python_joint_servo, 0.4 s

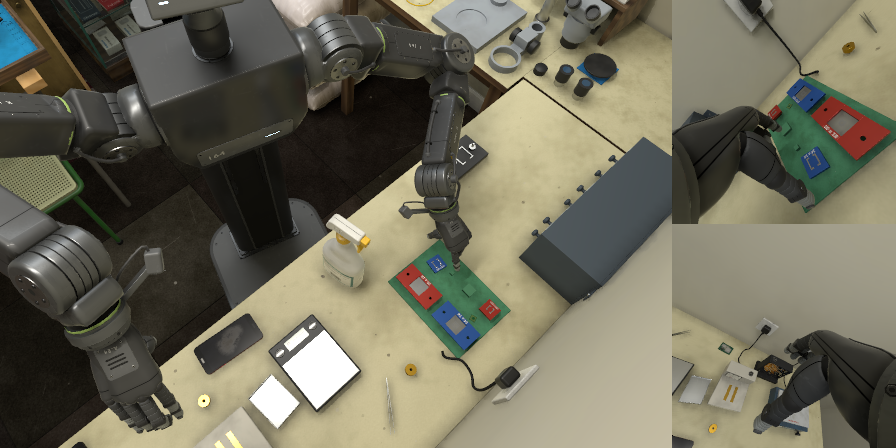R joints -16 140 30 106 -67 53 -137, 514 -241 1283, 0 0 -100, 100 0 0, 81, tips 13 -10 103, 18 89 104, 3 89 105, -11 90 102, -24 88 86. L joints -5 66 -19 125 26 -62 57, 424 325 896, 0 0 -100, -99 -16 0, 59, tips 13 10 103, 13 -88 104, 5 -37 62, -8 -34 56, -18 -32 50. Torso joints 790. Base. Camera 683 -76 1903, -39 19 -90, 44 90 0
right.servo_j([-0.278, 2.438, 0.525, 1.850, -1.176, 0.924, -2.390])
right.gripper.move(0.081)
right.move_thumb(0.013, -0.010, 0.103)
right.move_index(0.018, 0.089, 0.104)
right.move_middle(0.003, 0.089, 0.105)
right.move_ring(-0.011, 0.090, 0.102)
right.move_little(-0.024, 0.088, 0.086)
left.servo_j([-0.090, 1.144, -0.333, 2.178, 0.446, -1.089, 0.996])
left.gripper.move(0.059)
left.move_thumb(0.013, 0.010, 0.103)
left.move_index(0.013, -0.088, 0.104)
left.move_middle(0.005, -0.037, 0.062)
left.move_ring(-0.008, -0.034, 0.056)
left.move_little(-0.018, -0.032, 0.050)
torso.move(0.790)
base.move(0.000, 0.000, 0.000)

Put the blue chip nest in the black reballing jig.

left.servo_j([-0.082, 1.092, -0.378, 2.119, 0.403, -1.039, 0.955])
left.gripper.move(0.032)
left.move_thumb(0.013, -0.010, 0.091)
left.move_index(0.013, -0.069, 0.091)
left.move_middle(0.005, -0.036, 0.063)
left.move_ring(-0.008, -0.034, 0.055)
left.move_little(-0.017, -0.032, 0.050)
